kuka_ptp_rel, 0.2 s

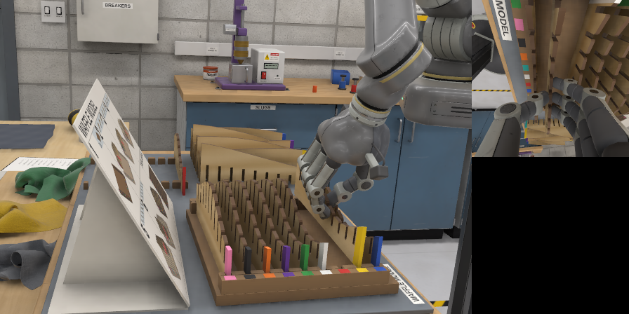R joints -47 46 32 104 -71 76 62, 301 426 113, 28 -33 -90, 89 45 11, 0, tips 0 -13 175, 30 10 178, 0 10 178, -30 11 178. Torso joints 863. Base. Camera 275 1353 428, 19 -94 -27, -98 -21 5

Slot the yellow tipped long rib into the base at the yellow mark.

PTP_REL {A1 0.55, A2 0.29, A3 0.34, A4 0.31, A5 0.28, A6 -1.60, A7 1.18}
